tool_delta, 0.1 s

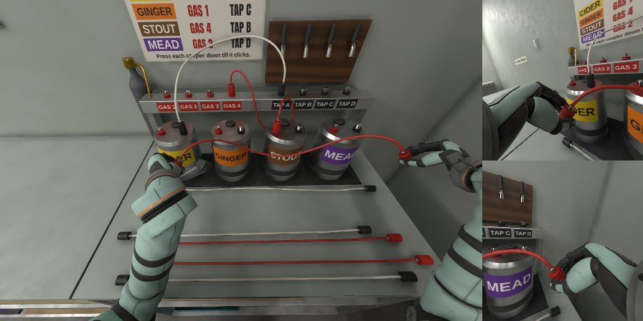R 400 308 313, -30 74 61, 71 -25 66, 17, tips 13 22 104, 18 51 106, 4 53 105. L -171 331 313, 11 73 67, 82 32 -48, 17, tips 13 -25 104, 18 -54 105, 3 -55 105. Base. Head 0 32. Camera 531, -1 71 70, 100 2 0

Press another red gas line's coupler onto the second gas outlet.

R514510491496508506485t502517494i499487496m500495498 L517498494504507492485t501485495i499511497m500506498 B500500500
